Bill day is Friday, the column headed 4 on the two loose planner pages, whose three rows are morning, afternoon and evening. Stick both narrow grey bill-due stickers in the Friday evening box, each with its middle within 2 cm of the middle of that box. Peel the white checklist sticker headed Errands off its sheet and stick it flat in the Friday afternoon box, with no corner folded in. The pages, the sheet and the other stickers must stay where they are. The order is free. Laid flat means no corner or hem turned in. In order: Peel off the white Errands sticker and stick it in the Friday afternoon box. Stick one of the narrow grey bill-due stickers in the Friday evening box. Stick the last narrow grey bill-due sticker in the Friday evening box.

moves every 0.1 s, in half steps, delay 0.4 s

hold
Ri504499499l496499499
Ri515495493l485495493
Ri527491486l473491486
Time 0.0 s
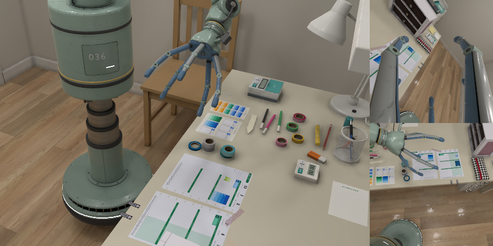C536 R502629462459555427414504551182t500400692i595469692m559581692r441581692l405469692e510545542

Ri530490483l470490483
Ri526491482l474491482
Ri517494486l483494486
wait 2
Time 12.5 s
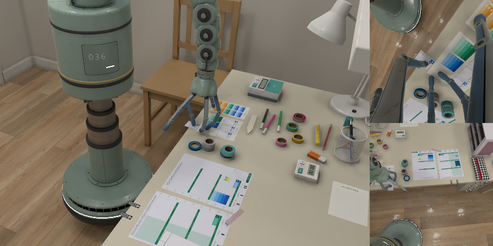C536 R520699522496599489574496433034t500475691i635456668m514519691r488516691l365456668e511571539

R496476502i501500499l499500499
R496464502i503499497m501501500r498502500l497499497
R500458500i504499496r498503500l496499496
R503462499i504499496r498503500l496499496
R503478499l498499498
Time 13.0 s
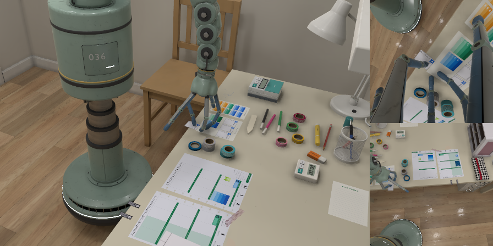C536 R521698522496599489574496433032t500476691i634457670m513518691r488516691l366457670e511570539

R500492500
hold
hold
hold
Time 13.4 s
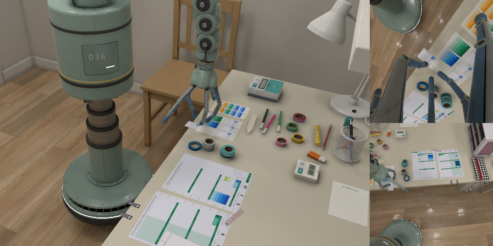C536 R520690522496599489574496433035t500476691i637455666m514519691r486519691l363455666e510562541

R497500498507510500500t500504501m498497501r503496500
R494500498517520497500
R489498498525530495500t500504500m497497500r503496500
R487498498530538494500i499500501l501500501
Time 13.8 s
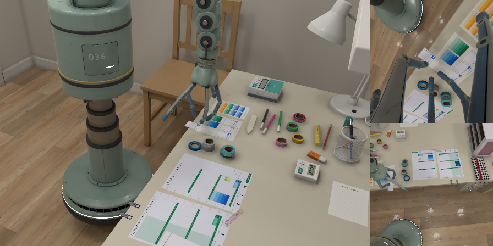C536 R520689522496599489575496433035t500476691i638455665m514519691r486519691l362455665e510561541

R487498498534544491500t500502499i497501503m499498499l503501503
R484500499534544491500i499500501l501500501
R481500500535544490500i498501502l502501502
R481502500535544490500i498501502
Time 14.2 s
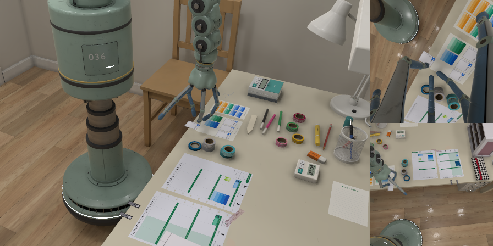C536 R519689523497600503562504422026t500481691i638455665m512516692r489515691l362455665e507561531

R480502501536546488500l502501502
R483502501535546487500i498501502l502501502
R484502499533546486500
R483504501533544486500i499500501
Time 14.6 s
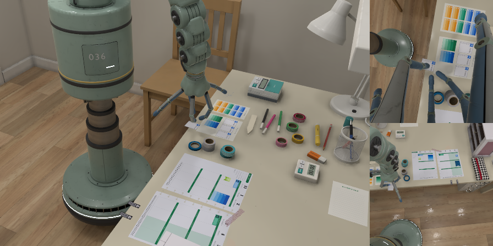C536 R516689524509596527535522409024t500482691i636456667m511515691r489515691l364456667e495563512

R483506501531546485500l501500501
R482506505530546486500i499500501e418548480
R482504505530548486500e419548478
R482504505529548488500e419546478
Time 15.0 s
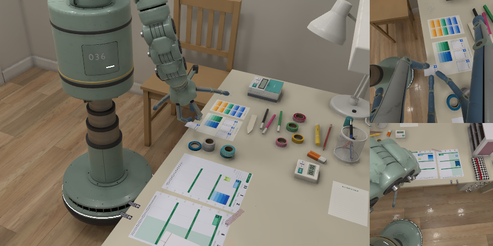C536 R514688525530585543507543410024t500482691i634456669m511515691r489515691l366456670e477571500

R482504505529550488500l500500499e416548483
R485502509528550490500l499500499e420550491
R486502507528550490500l500500499e421548496
R486504507525550490500e424550503
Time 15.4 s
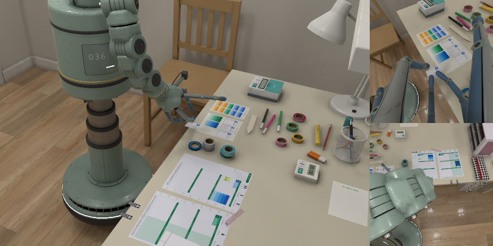C536 R511688526554570546483563424024t500482691i633457670m511515691r489515691l367457670e459581495

R483506511526550493500l501500501e426552514
R483506511525552495500e427550524
R485508512523552498500e430548533
R484512513519552503500e436544544
